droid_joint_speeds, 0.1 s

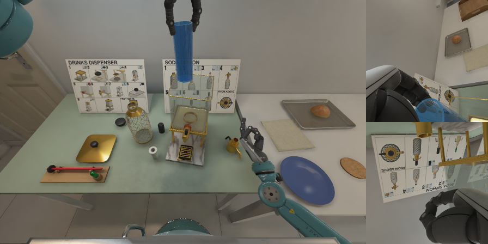R joints -10 40 -28 120 -98 -40 -6, 450 -279 990, 72 -44 55, 65 71 -28, 0, tips 33 78 94, 29 110 121, 5 40 64. L joints 121 7 -87 46 116 -77 -10, 577 -4 1250, -10 -4 -99, -57 82 3, 48, tips 15 -11 124, 21 -74 125, 4 -74 125. Torso joints 318. Base. Head 0 50. Camera 141 -1 1369, 64 0 -77, 0 -100 0

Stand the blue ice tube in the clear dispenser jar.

[0.03, -0.02, -0.04, -0.10, -0.07, -0.02, 0.08, 1.00, 0.000, 0.000, 0.000, 0.000, 0.000, 0.000, 0.000, 0.000, 0.000, -0.37, 0.07, -0.02, 0.36, -0.10, 0.31, -0.07, 0.65, 0.000, 0.000, 0.000, 0.000, 0.000, 0.000, 0.000, 0.000, 0.000, 0.020, 0.000, 0.000, 0.00, 0.00, 0.00]
